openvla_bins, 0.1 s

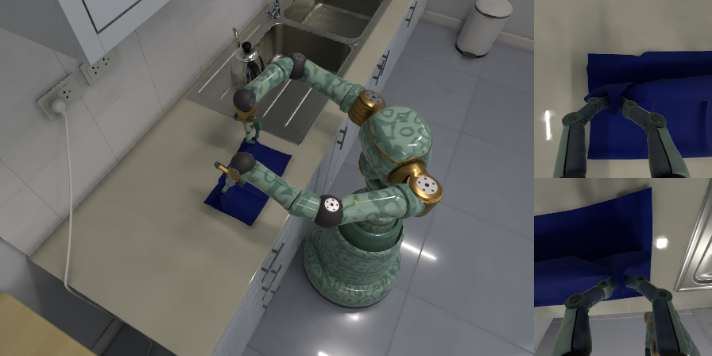R -40 -125 1214, 16 62 77, 52 -71 47, 0, tips 0 -7 93, 0 2 92. L -119 24 1117, -32 35 88, 52 -71 47, 0, tips 0 -3 94, 0 -13 94. Camera 1869, 0 -55 -84

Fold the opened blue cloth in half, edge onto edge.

138 125 115 129 126 128 0 128 128 128 128 128 128 137 125 115 126 131 125 0 128 128 128 128 128 128
